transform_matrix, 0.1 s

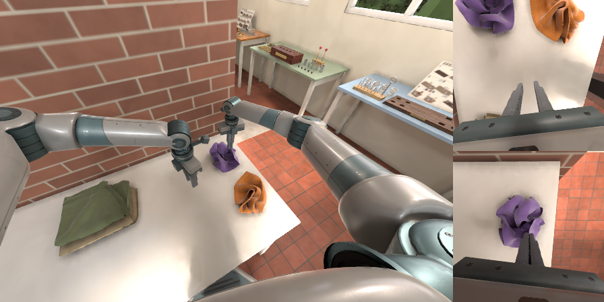R 746 -206 908, 0 3 -100, 11 -99 -3, 2. L 519 24 992, 0 0 -100, -89 -46 0, 30. Base. Head -15 48. Camera 134 -21 1581, 64 -17 -75, -26 -97 0
right matrix: 0.994 0.107 0.001 0.746 0.107 -0.994 0.032 -0.206 0.005 -0.031 -0.999 0.908; gripper: 0.002
left matrix: 0.455 -0.890 -0.001 0.519 -0.890 -0.455 0.001 0.024 -0.001 0.000 -1.000 0.992; gripper: 0.030
base: 0.000 0.000 0.000
head: -0.262 0.838

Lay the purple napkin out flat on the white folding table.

right matrix: 0.994 0.107 -0.005 0.745 0.107 -0.994 0.032 -0.213 -0.002 -0.032 -0.999 0.928; gripper: 0.000
head: -0.260 0.838
